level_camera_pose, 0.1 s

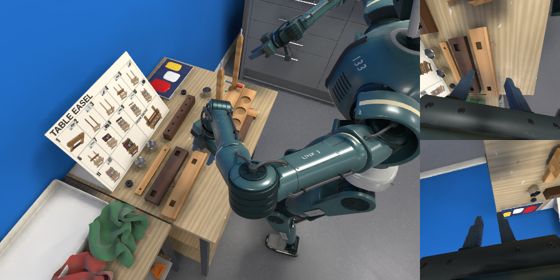R 199 774 998, -63 74 26, -38 0 -92, 28. L -13 769 480, -21 98 -5, 70 12 -71, 58. Base. Camera 921, 1 82 57, 100 -1 0
R550693499437574526462500408028 L497692370479598495570512429058 B500500500

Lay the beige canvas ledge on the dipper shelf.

R550693499437573526462500408028 L494694368486599496579509439058
